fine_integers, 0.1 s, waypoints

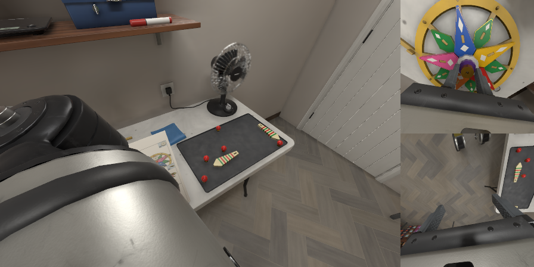R 385 -120 1201, 0 0 -100, 0 100 0, 110. L -69 683 812, 1 -1 -100, -95 -31 0, 36. Base. Head 49 46. Camera 93 61 1330, 46 52 -72, 75 -66 0
38456,-12028,120137,3,31416,0,11000,-6933,68295,81161,25451,-18392,125,3616,0,0,0,8494,8004

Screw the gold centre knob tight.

38461,-12036,120088,1,31416,1,11000,-6924,68302,81128,26050,-17558,20,3616,-80,-7,4,8480,8004
